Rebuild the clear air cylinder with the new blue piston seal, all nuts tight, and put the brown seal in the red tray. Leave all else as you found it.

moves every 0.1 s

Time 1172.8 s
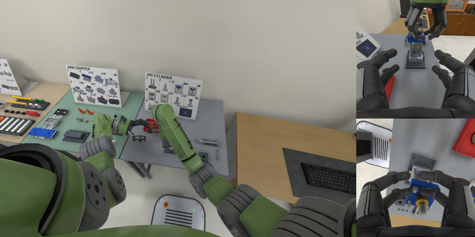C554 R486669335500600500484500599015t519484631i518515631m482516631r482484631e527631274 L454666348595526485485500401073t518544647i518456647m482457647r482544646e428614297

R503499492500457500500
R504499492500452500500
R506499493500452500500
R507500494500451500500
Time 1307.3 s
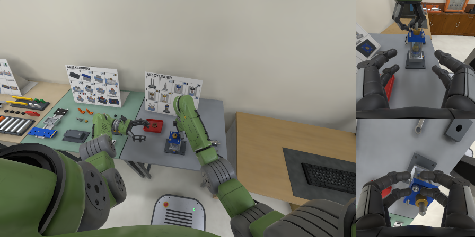C554 R508668347500600500537500407015t518485631i518515631m482516630r482484631e536619276 L453665348595526485485500401073t518544647i518456647m482457647r482544646e428614297

R497500505500452500500
R496499504500451500500
R496498503500455500500
R497498501501471500500
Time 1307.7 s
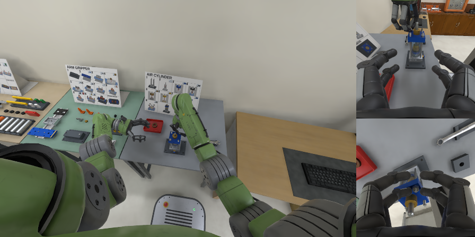C554 R506668349501600500587499451015t518485631i518515631m482516630r482485631e535615278 L453665348595526485485500401073t518544647i518456647m482457647r482544646e428614297

R499499499501488501500
hold
hold
Rt500503500i500497500m500498500r500503500
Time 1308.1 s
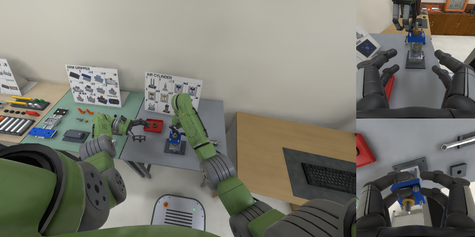C554 R506668349500600500592500461015t518485631i518515631m482516630r482485631e535615278 L453665348595526485485500401073t518544647i518456647m482457647r482544646e428614297

Rt500505500i500495500m500496500r500505500
Ri500495500m500496500r500505500
Rt500504500i500495500m500496500r500505500
Rt500503500i500495500m500496500r500501500
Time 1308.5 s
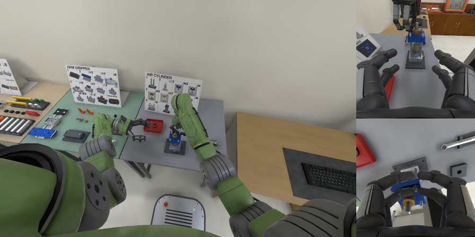C554 R506668349500600500592500460006t518489631i518511631m482513630r482488631e535615278 L453665348595526485485500401073t518544647i518456647m482457647r482544646e428614297

Rt500503500i500495500m500500501r500500499
R502500499t500504500i500495500r500500499
Rt500504500m500501500
Rt500501499i500497498m500496498r500504498
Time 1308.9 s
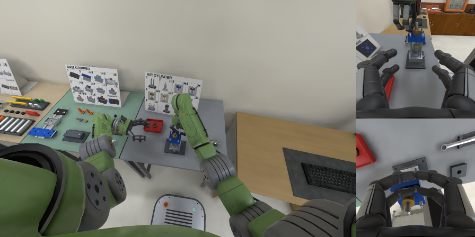C554 R506668349500600500592500460000t518493631i518506631m482512631r482488631e535615278 L454665348595526485485500401073t518544647i518456647m482457647r482544646e428614297

Rt500507494i500487491m500486492r500514492
Rt500514488i500477481m500476483r500524483
Rt500519484i500472474m500469474r500531474
R501499498500503500500t500518484
R503499497500519500500t500517485
R505499495500537500500
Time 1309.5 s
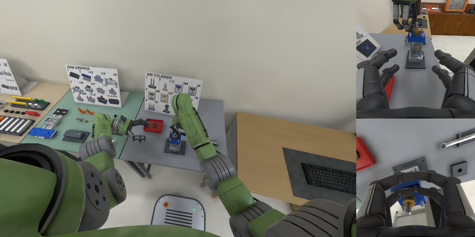C554 R506668349500600500587500451000t518495629i518504629m482512631r482488631e535615278 L453665348595526485485500401073t518544647i518456647m482457647r482544646e428614297

R506499494500547500500t501517486i500473476
R505499493500549500500
R504499492500548500500
R503499492500545500500
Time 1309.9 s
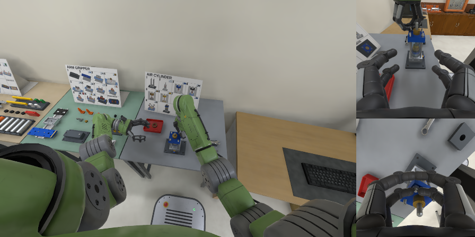C554 R508668347500600500536500407000t519495629i518504629m482512631r482488631e536619276 L453665348595526485485500401073t518544647i518456647m482457647r482544646e428614297

R502499494500529500500
R501499497500512500500
hold
hold
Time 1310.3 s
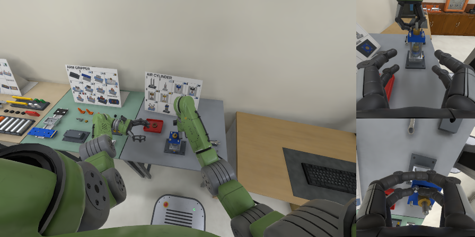C554 R508668346500600500510500401000t519495629i518504629m482512631r482488631e536620275 L453665348595526485485500401073t518544647i518456647m482457647r482544646e428614297

Ri500474476m500470474
Rt500511490i500481484m500476481r500525481
Rt500500498i500497496m500491493r500510493
Rt500491501i500510501m500502499r500498499
Rt500491502i500512502m500504499r500496499
Rm500505500r500495500
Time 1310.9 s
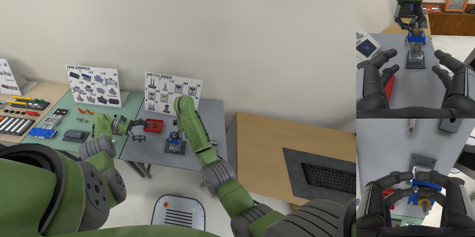C554 R508668346500600500511500401006t519488629i518510629m482513630r482487630e536620275 L453665348595526485485500401073t518544647i518456647m482457647r482544646e428614297

hold
Rm500501501r500499501
R501500499500497500500
R500500502500480500500r500501500
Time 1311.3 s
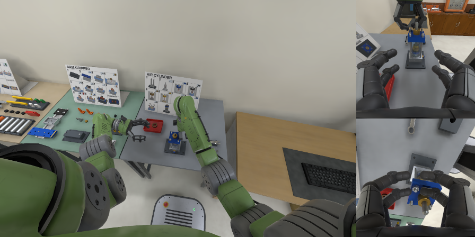C554 R508668346500600500512500401015t519484630i518515630m482516631r482484631e536620275 L453665348595526485485500401073t518544647i518456647m482457647r482544646e428614297

R499499505500463500500
R498499505500453500500
R497499505500451500500
R496499504500452500500
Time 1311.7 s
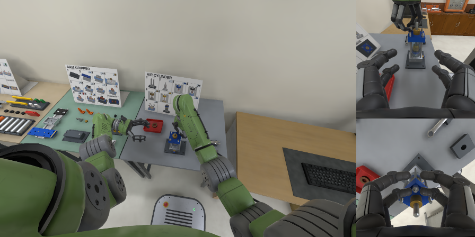C554 R507668348501600500566499425015t519484630i518515630m482516631r482484631e535617277 L453665348595526485485500401073t518544647i518456647m482457647r482544646e428614297

R495499503500455500500
R497499501501471500500
R500499499501488501500
hold
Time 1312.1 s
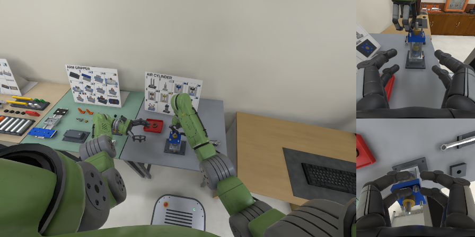C554 R506668349501600500592500460015t519484630i518515630m482516631r482484631e535615278 L454665348595526485485500401073t518544647i518456647m482457647r482544646e428614297

hold
R501499499500501500500t500503500i500497500m500497500r500503500
Rt500505500i500495500m500495500r500505500
Rm500494500r500505500
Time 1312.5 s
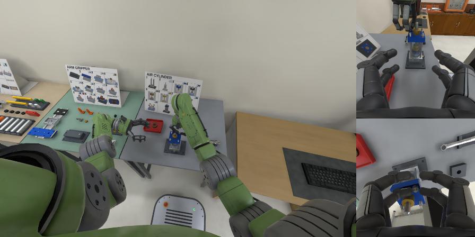C554 R506668349500600500592500460010t519487630i518513630m482513631r482487631e535615278 L453665348595526485485500401073t518544647i518456647m482457647r482544646e428614297

Rt500504500i500495500m500494500r500505500
Rt500503500i500495500m500494499r500500499
Rt500503500i500495500m500499499r500500499
Rt500504500i500495500
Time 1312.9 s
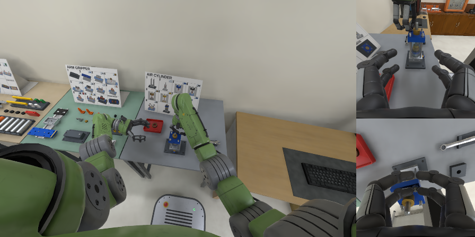C554 R506668349500600500592500460000t519491631i518508631m482510632r482487631e535615278 L453665348595526485485500401073t518544647i518456647m482457647r482544646e428614297

Rt500504500
Rt500499500i500499499m500498499r500502499
Rt500504496i500492494m500490494r500509495
Rt500511490i500481485m500479486r500520487
Rt500518485i500474477m500470476r500529477
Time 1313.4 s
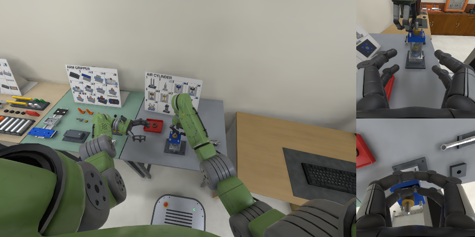C554 R506668349500600500592500460000t519494629i518504629m482511631r482487631e535615278 L453665348595526485485500401073t518544647i518456647m482457647r482544646e428614297

R501499498500503500500t499518485i500473476m500469473r500531474
R503499497500519500500t499518486
R505499495500537500500m500469473
R506499494500547500500
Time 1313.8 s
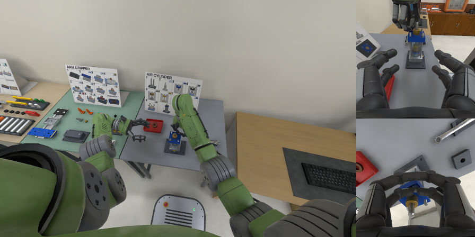C554 R507668348500600500572500431000t518496628i518502628m482508629r482491629e535616277 L453665348595526485485500401073t518544647i518456647m482457647r482544646e428614297

R505499493500549500500r500530475
R504500492500549500500i500475478m500472476r500527478
R503501492500545500500
R502501495500529500500
